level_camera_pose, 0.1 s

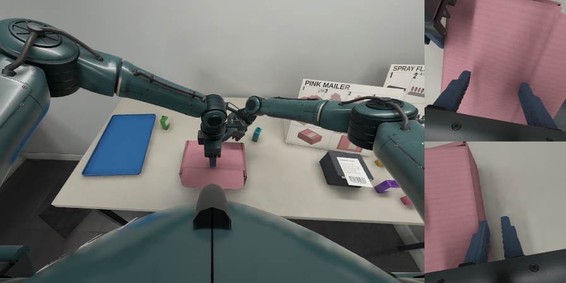R 37 520 454, -55 84 5, 4 -3 100, 18. L 3 465 335, 1 99 10, -3 10 -99, 70. Base. Head 0 50. Camera 594, 0 77 64, 100 0 0
R509630364445584505504497600018 L501616334501599510497510401070 B500500500 E500500

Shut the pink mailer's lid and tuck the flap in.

L501619333501599517497517401070 E501500
